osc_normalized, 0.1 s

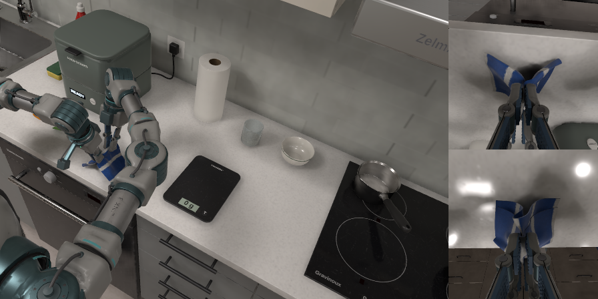R 513 72 74, -30 -1 -95, 3 -100 0, 7. L 454 73 72, 30 1 -95, -4 100 0, 4. Base. Camera -94 -518 931, 66 24 -71, 46 -88 14

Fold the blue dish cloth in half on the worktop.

[-0.004, 0.032, 0.076, 0.041, 0.011, -0.014, 0.85, 0.000, 0.032, 0.077, 0.043, -0.011, -0.001, 0.87, 0.000, 0.000, 0.000]
